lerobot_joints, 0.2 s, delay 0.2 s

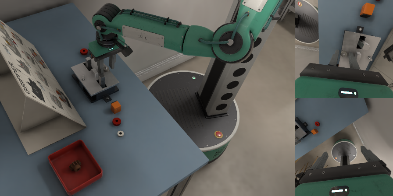R joints 19 7 -33 104 18 -115 38, 495 -80 217, 0 0 -100, 0 -100 0, 110. L joints 30 28 -54 81 40 -81 -28, 548 205 63, 0 1 -100, 93 37 0, 33. Torso joints 945. Base. Camera 692 951 889, -24 -57 -79, -96 24 12
{"right_j1.pos": 19.3, "right_j2.pos": 6.9, "right_j3.pos": -33.2, "right_j4.pos": 103.7, "right_j5.pos": 17.7, "right_j6.pos": -115.4, "right_j7.pos": 38.0, "right_grip.pos": 100, "left_j1.pos": 29.7, "left_j2.pos": 28.4, "left_j3.pos": -54.3, "left_j4.pos": 81.3, "left_j5.pos": 40.1, "left_j6.pos": -80.8, "left_j7.pos": -28.2, "left_grip.pos": 30, "t1.pos": 945.2, "forward.pos": 0.0, "left.pos": 0.0, "turn_left.pos": 0.0}

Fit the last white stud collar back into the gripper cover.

{"right_j1.pos": 19.3, "right_j2.pos": 6.9, "right_j3.pos": -33.2, "right_j4.pos": 103.7, "right_j5.pos": 17.7, "right_j6.pos": -115.4, "right_j7.pos": 38.0, "right_grip.pos": 100, "left_j1.pos": 30.1, "left_j2.pos": 29.8, "left_j3.pos": -53.6, "left_j4.pos": 84.6, "left_j5.pos": 41.0, "left_j6.pos": -83.2, "left_j7.pos": -27.4, "left_grip.pos": 30, "t1.pos": 945.3, "forward.pos": 0.0, "left.pos": 0.0, "turn_left.pos": 0.0}
